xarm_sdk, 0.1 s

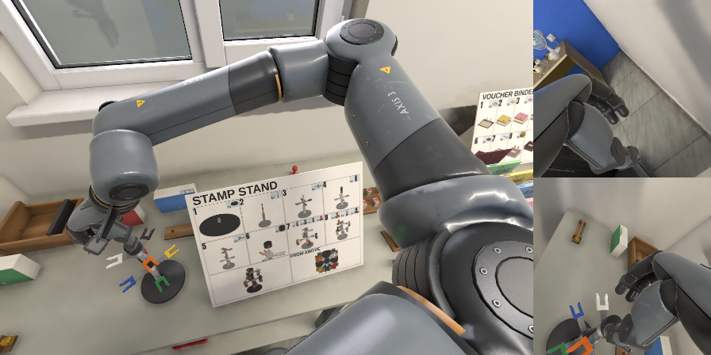R 442 109 234, 0 0 -100, 60 80 0, 42, tips 17 17 123, 26 76 124, 6 76 124, -13 40 67. L 360 460 262, 0 0 -100, 92 -39 0, 42, tips 16 -18 123, 26 -76 124, 6 -76 124, -13 -40 67. Base. Camera 120 -40 626, 61 -35 -72, -49 -87 0
right.set_servo_cartesian([442.1, 108.8, 234.3, 179.9, 0.0, 142.9])
right.set_gripper_position(372)
right.move_thumb(16.8, 17.4, 123.4)
right.move_index(26.2, 75.9, 124.3)
right.move_middle(5.6, 76.0, 124.4)
right.move_ring(-13.1, 40.4, 66.7)
left.set_servo_cartesian([360.0, 459.8, 262.4, 180.0, 0.2, 67.3])
left.set_gripper_position(370)
left.move_thumb(16.1, -17.7, 123.2)
left.move_index(26.2, -75.7, 124.2)
left.move_middle(5.6, -76.3, 124.1)
left.move_ring(-13.1, -40.4, 66.6)
base.move(0.0, 0.0, 0.0)

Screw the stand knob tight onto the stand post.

right.set_servo_cartesian([449.6, 92.0, 234.4, 180.2, 0.0, 140.6])
right.set_gripper_position(374)
right.move_thumb(16.7, 17.6, 123.4)
right.move_index(26.3, 75.8, 124.3)
right.move_ring(-13.2, 40.5, 66.7)
left.set_servo_cartesian([361.6, 458.8, 262.5, 180.0, 0.2, 67.1])
left.set_gripper_position(368)
left.move_thumb(16.3, -17.7, 123.2)
left.move_index(26.2, -76.6, 124.2)
left.move_ring(-13.2, -40.4, 66.7)
base.move(-4.0, -0.1, 1.7)
